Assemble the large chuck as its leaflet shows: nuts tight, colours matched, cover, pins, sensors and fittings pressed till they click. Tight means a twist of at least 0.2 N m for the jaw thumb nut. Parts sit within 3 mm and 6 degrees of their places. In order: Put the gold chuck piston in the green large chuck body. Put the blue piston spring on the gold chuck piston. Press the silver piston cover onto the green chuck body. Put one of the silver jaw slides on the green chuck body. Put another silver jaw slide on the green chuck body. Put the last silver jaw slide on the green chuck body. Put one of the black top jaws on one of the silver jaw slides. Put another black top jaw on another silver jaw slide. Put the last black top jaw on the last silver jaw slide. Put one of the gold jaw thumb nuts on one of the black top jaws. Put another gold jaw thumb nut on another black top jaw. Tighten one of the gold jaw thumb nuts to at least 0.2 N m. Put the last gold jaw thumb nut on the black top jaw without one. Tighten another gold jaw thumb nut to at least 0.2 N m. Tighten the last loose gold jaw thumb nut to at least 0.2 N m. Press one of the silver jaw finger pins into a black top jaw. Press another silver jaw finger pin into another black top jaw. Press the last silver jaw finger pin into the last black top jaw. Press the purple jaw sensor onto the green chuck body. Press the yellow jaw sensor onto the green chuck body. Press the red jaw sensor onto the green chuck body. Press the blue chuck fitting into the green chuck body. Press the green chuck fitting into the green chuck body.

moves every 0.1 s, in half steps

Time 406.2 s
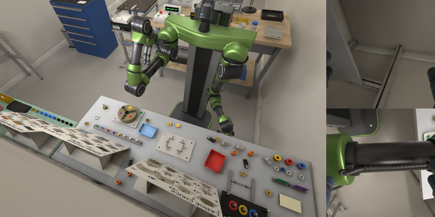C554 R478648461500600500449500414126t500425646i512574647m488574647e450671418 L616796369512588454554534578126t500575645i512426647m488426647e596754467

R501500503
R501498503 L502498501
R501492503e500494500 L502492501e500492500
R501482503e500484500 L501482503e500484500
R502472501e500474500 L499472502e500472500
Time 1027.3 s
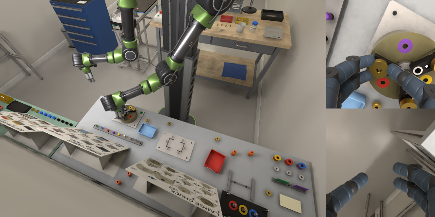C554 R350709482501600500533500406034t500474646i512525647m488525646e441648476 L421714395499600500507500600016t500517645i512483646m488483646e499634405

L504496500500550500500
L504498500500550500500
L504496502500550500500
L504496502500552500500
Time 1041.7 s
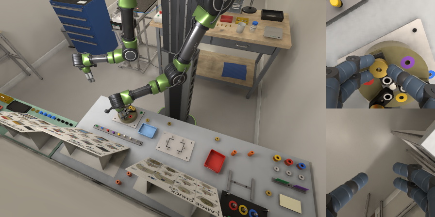C554 R350709482501600500533500406034t500474646i512525647m488525646e441648476 L421715395500600500446501584015t500516644i512483646m488485646e511641409

L504498502502548501500
L503498504502550501500
L504496502502550501500
L504496502500548500500
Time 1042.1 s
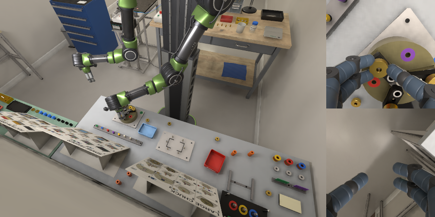C554 R350709482501600500533500406034t500474646i512525647m488525646e441648476 L421715395500600500472500596015t500516644i512483646m488485646e506638407

L504496502500548500500
L503498504500548500500
L503498504500548500500
L504498502500548500500
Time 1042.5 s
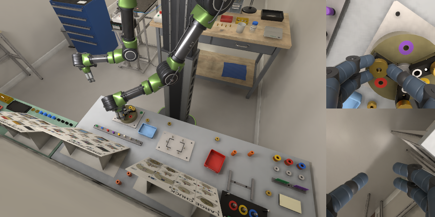C554 R350709482501600500533500406034t500474646i512525647m488525646e441648476 L421715395500600500499500600015t500516644i512483646m488484646e501636405

L504496502500548500500
L504496502500548500500
L504496502500548500500
L504496502500548500500
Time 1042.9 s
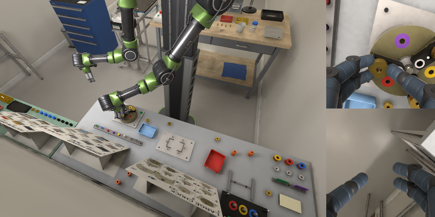C554 R350709482501600500533500406034t500474646i512525647m488525646e441648476 L421715395499600500527501596015t500516644i512483646m488484646e496632404

L504496502500550500500
L504496502500550500500
L504498502501548498500
L504498502501548498500
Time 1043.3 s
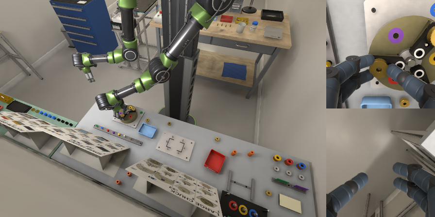C554 R350709482501600500533500406034t500474646i512525647m488525646e441648476 L421715395500600500552500585015t500516644i512483646m488484646e491629404

L504498502500548500500
L504496502500548500500
L505498503500548500500
L505498503500548500500
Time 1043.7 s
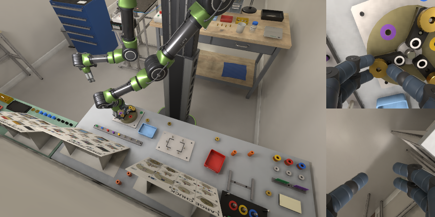C554 R350709482501600500533500406034t500474646i512525647m488525646e441648476 L421715395499600500574500568015t500516644i512483647m488484646e486625404

L506498501500548500500
L506498501500548500500t500481491i500519492m500518492
L505496503500548500500
L504496502500548500500
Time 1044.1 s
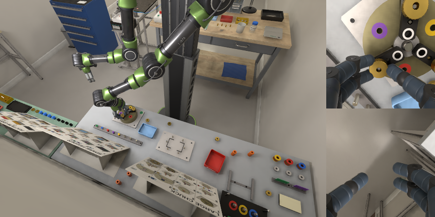C554 R350709482501600500533500406034t500474646i512525647m488525646e441648476 L422715395499600500589501545015t500516644i512483646m488484646e483623406

L504498502498548499500
L506498501498550499500
L506498501498548499500
L506498501500540500500
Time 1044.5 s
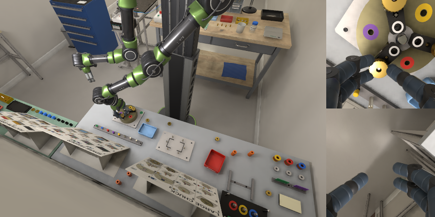C554 R350709482501600500533500406034t500474646i512525647m488525646e441648476 L422715395499600500598501518015t500516644i512483646m488484646e482622408

L506498501500532500500
L506498501500528500500
L505498503500526500500
L504498502500524500500
